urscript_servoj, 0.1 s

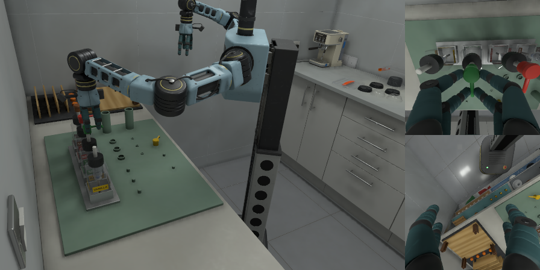R joints 154 85 -129 126 -71 107 133, 340 -332 348, 0 0 -100, 0 100 0, 112, tips 19 -66 131, 19 66 131, -19 66 131, -19 -66 131. L joints 75 54 -64 78 -101 103 -37, 535 367 236, -2 1 -100, 54 -84 -2, 23, tips 19 18 131, 19 -22 131, -19 -10 131, -19 9 131. Torso joints 799. Base. Camera 78 1253 736, 8 -87 -48, -99 -12 6
servoj([2.6938, 1.4805, -2.2564, 2.2054, -1.2351, 1.8647, 2.3129]) # right
rq_move(0) # right
set_thumb([0.019, -0.066, 0.131]) # right
set_index([0.019, 0.066, 0.131]) # right
set_middle([-0.019, 0.066, 0.131]) # right
set_ring([-0.019, -0.066, 0.131]) # right
servoj([1.3086, 0.9480, -1.1151, 1.3570, -1.7710, 1.7937, -0.6414]) # left
rq_move(202) # left
set_thumb([0.019, 0.018, 0.131]) # left
set_index([0.019, -0.022, 0.131]) # left
set_middle([-0.019, -0.010, 0.131]) # left
set_ring([-0.019, 0.009, 0.131]) # left
set_torso([0.799])
set_base([0.000, 0.000, 0.0000])

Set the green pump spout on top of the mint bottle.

servoj([1.2942, 0.9509, -1.1188, 1.3600, -1.7739, 1.7771, -0.6414]) # left
rq_move(236) # left
set_thumb([0.019, 0.010, 0.128]) # left
set_index([0.019, -0.008, 0.126]) # left
set_middle([-0.019, 0.004, 0.125]) # left
set_ring([-0.019, -0.002, 0.125]) # left
